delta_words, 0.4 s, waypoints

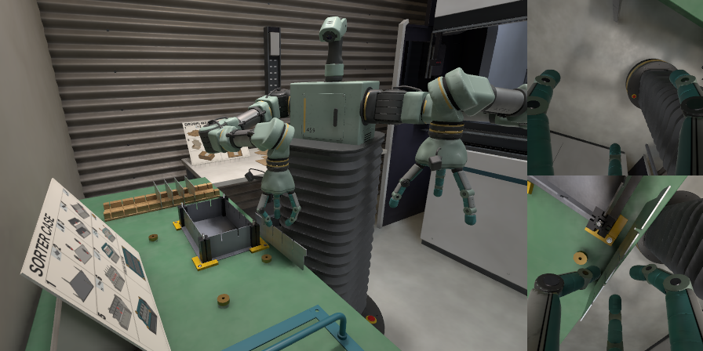R 32 374 730, 0 100 0, 85 0 53, 43, tips 0 -30 146, 26 15 147, -25 15 146. L 370 271 587, 0 100 0, -99 0 12, 142, tips 0 82 147, 71 -41 147, -71 -41 147. Base. Camera 472, -1 32 95, 100 3 0

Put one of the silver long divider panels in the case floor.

R down 39 near 1 cw 1 open 1t500500500i501501500m499501500 L right 0 B500500500
